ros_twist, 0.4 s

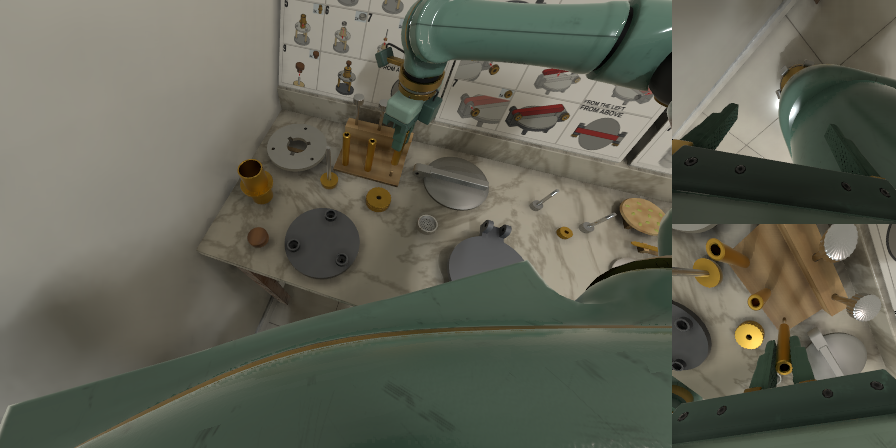R 470 -249 948, 0 -1 -100, 58 -81 1, 16. L 119 235 468, 0 0 -100, 0 -100 0, 110. Base. Head -15 64. Camera 126 -16 1352, 42 -11 -90, -26 -97 0

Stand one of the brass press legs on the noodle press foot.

right_twist: {linear: {x: -0.054, y: 0.111, z: -0.004}, angular: {x: 0.00, y: 0.00, z: 0.00}}
right_gripper: {position: 0.009}
left_twist: {linear: {x: 0.000, y: 0.000, z: 0.000}, angular: {x: 0.00, y: 0.00, z: 0.00}}
left_gripper: {position: 0.110}
cmd_vel: {linear: {x: 0.000, y: 0.000}, angular: {z: 0.000}}
head: {pan: 0.00, tilt: 0.00}
